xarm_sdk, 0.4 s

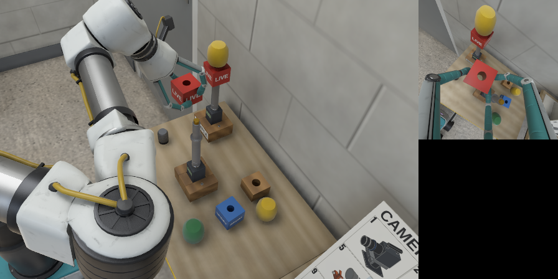R 547 -92 292, 51 10 -86, 18 -98 0, 50, tips 0 -54 200, 17 10 199, -18 10 199. Camera 305 -649 864, 30 56 -77, 90 -43 3
arm.set_servo_cartesian([547.0, -92.2, 292.2, -179.7, -31.1, 10.5])
arm.set_gripper_position(241)
arm.move_thumb(0.0, -53.5, 200.4)
arm.move_index(16.5, 10.5, 198.9)
arm.move_middle(-17.5, 10.4, 199.0)

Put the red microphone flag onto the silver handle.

arm.set_servo_cartesian([530.4, -174.5, 330.2, -180.0, -31.1, 3.4])
arm.set_gripper_position(168)
arm.move_thumb(0.0, -41.0, 199.8)
arm.move_index(14.6, 1.1, 196.9)
arm.move_middle(-16.3, 3.2, 197.6)
